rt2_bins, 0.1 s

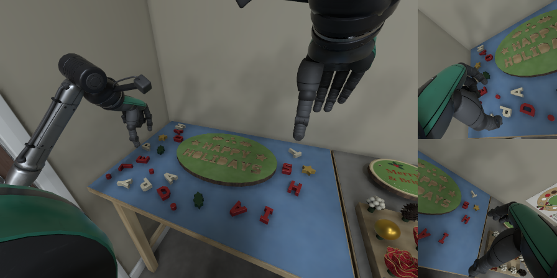R 425 67 380, 0 0 -100, 100 0 0, 96, tips 15 -12 123, 21 106 124, 4 106 125, -13 107 122, -28 104 102. L 370 459 257, 0 -1 -100, -90 -43 0, 45, tips 15 -6 124, 15 -89 125, 6 -44 75, -10 -40 66, -22 -39 59. Base. Head 33 29. Camera 113 50 520, 69 48 -55, 55 -84 -5

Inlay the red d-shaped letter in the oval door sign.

0 128 128 128 128 128 128 0 128 128 128 128 128 128 128 128 128 128 128 128 128 128 128 128 127 106 128 128 150 157 128 135 128 128 121 128 128 128 129 127 128 128 128 128 128 128 128 128 128 128
